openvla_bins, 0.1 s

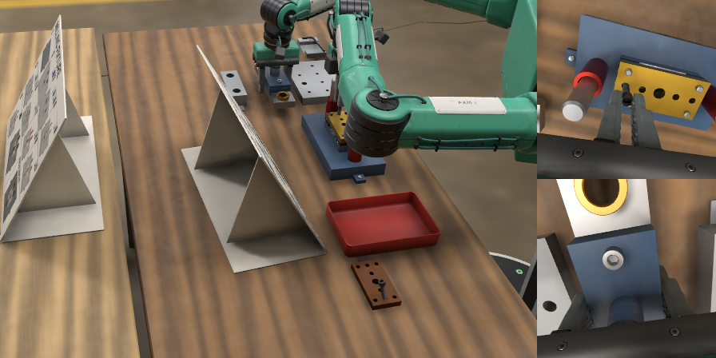R 14 -240 1848, -6 80 60, -97 10 -23, 56. L 168 -186 1650, -6 79 61, 30 60 -74, 11. Camera 958, 5 -79 -61

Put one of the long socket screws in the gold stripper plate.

128 128 128 128 128 128 106 128 132 132 127 131 130 0
